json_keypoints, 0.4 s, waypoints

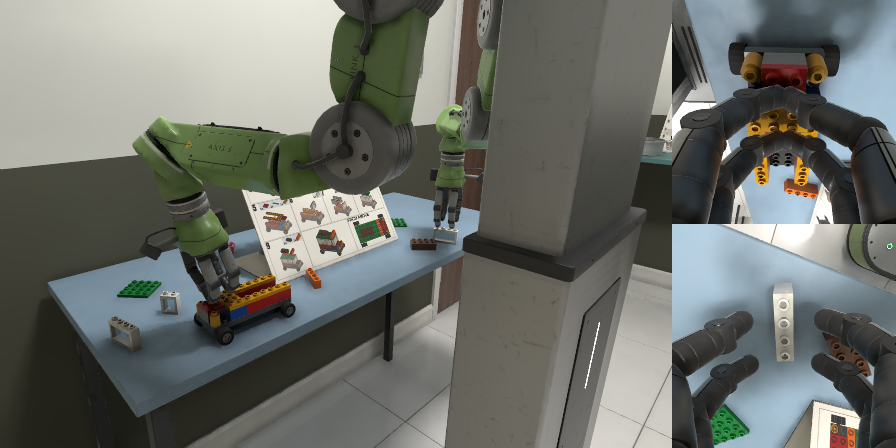R 303 -441 67, 0 0 -100, -36 93 0, 40, tips 19 -28 146, 18 28 146, -18 28 147, -18 -28 146. L 330 225 78, 0 -23 -97, 100 -2 0, 0, tips 18 4 145, 18 -6 146, -18 -5 146, -18 5 146. Base. Camera -284 539 413, 69 -66 -31, -69 -72 0
{"right": {"points": [302.8, -440.7, 186.5, 314.1, -469.2, 66.6, 292.1, -412.9, 66.4], "thumb": [18.6, -28.0, 146.3], "index": [18.4, 28.5, 146.3], "middle": [-18.4, 28.4, 146.6], "ring": [-18.4, -27.8, 146.5]}, "left": {"points": [330.4, 252.3, 194.5, 340.3, 224.4, 77.8, 320.3, 224.7, 77.7], "thumb": [17.9, 3.5, 145.1], "index": [18.4, -5.6, 145.8], "middle": [-18.4, -4.9, 145.8], "ring": [-18.4, 4.6, 146.1]}, "base": [0.0, 0.0, 0.000]}

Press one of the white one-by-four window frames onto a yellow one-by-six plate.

{"right": {"points": [303.2, -440.5, 186.6, 314.3, -469.3, 66.7, 292.3, -412.7, 66.5], "thumb": [18.6, -28.1, 146.3], "index": [18.4, 28.8, 147.1], "middle": [-18.4, 28.7, 146.7], "ring": [-18.4, -28.1, 146.5]}, "left": {"points": [327.8, 251.4, 184.4, 336.7, 222.8, 67.8, 316.7, 223.2, 67.9], "thumb": [18.2, -17.5, 132.6], "index": [18.4, 26.7, 124.9], "middle": [-18.4, 26.9, 124.9], "ring": [-18.4, -27.8, 124.5]}, "base": [-0.1, 0.0, 0.000]}
